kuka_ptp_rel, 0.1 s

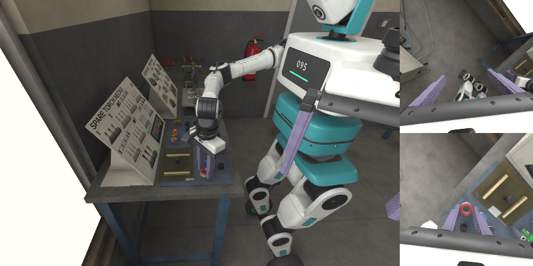R joints 76 -2 -85 73 -105 91 44, 450 76 40, 0 0 -100, 51 -86 0, 38. L joints 155 78 -119 116 -62 115 -89, 306 378 323, 0 0 -100, 76 -65 0, 128. Torso joints 372. Base. Camera 532 523 542, -11 -80 -59, -99 13 1

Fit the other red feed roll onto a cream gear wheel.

R: PTP_REL {A1 1.32, A2 0.82, A3 1.03, A4 1.51, A5 1.12, A6 1.47, A7 0.52}
R: GRIP(32.4)
L: PTP_REL {A1 0.00, A2 -0.05, A3 0.01, A4 0.01, A5 0.03, A6 -0.02, A7 0.04}
